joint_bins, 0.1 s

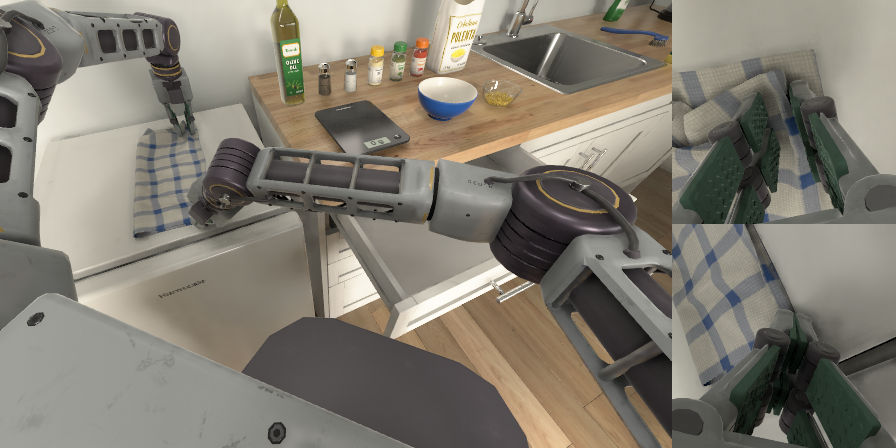R joints 85 -16 -94 81 -110 49 -67, 379 421 110, 11 63 -77, -13 -75 -64, 0. L joints -65 133 27 44 125 -73 34, 647 690 114, -1 16 -99, 76 -64 -11, 20. Torso joints 231. Camera 99 31 553, 61 22 -76, 34 -94 0

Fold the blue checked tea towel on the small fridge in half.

128 128 128 128 128 128 128 1 134 123 128 137 126 136 131 46 128
